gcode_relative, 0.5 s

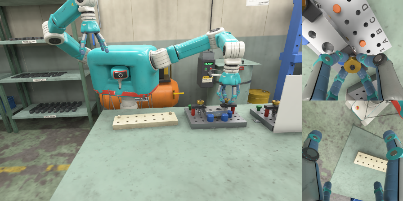R 352 41 320, 0 0 -100, 0 100 0, 126, tips 0 -73 123, 72 0 123, 0 72 123, -72 0 123. L 248 641 93, 0 0 -100, -87 -49 0, 24, tips 0 18 123, 19 0 123, 0 -19 123, -19 0 123. Base. Camera 1062 601 395, -87 -35 -36, -36 93 -4

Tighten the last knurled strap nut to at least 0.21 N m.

T2 G91 G1 X-0.1 Y0.1 Z-1.3 A0.0 B0.0 C12.0 S31.4
T2 M100 (thumb) 0.0 15.4 4.9
T2 M100 (index) 19.5 -1.0 7.1
T2 M100 (middle) -1.0 -18.3 5.8
T2 M100 (ring) -17.1 -1.0 6.1
